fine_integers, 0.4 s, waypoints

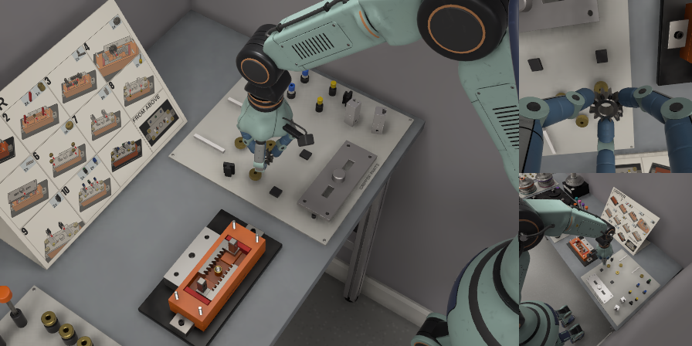R 478 40 111, 0 0 -100, 61 79 0, 28, tips 0 -21 146, 19 12 146, -19 12 146. Base. Camera 47 704 1153, 32 -49 -81, -83 -56 0
47794,4026,11061,10078,29712,-12,2790,0,-2094,14637,1905,1161,14622,-1935,1168,14618,0,0,0

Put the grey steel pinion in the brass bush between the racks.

44677,18501,11283,10693,29601,30,1295,0,-1468,14412,1178,693,14302,-1215,707,14305,2,0,0
